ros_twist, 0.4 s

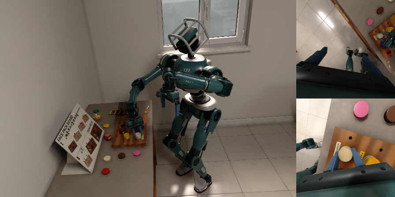R 544 18 48, 2 24 -97, 100 -10 -1, 38. L 470 299 351, 0 0 -100, 0 -100 0, 110. Base. Camera 1138 1156 1017, -46 -75 -47, -82 57 -9

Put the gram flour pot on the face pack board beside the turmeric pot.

right_twist: {linear: {x: 0.000, y: 0.000, z: -0.003}, angular: {x: 0.00, y: 0.00, z: 0.00}}
right_gripper: {position: 0.056}
left_twist: {linear: {x: 0.000, y: 0.000, z: 0.000}, angular: {x: 0.00, y: 0.00, z: 0.00}}
left_gripper: {position: 0.110}
cmd_vel: {linear: {x: 0.000, y: 0.000}, angular: {z: 0.000}}
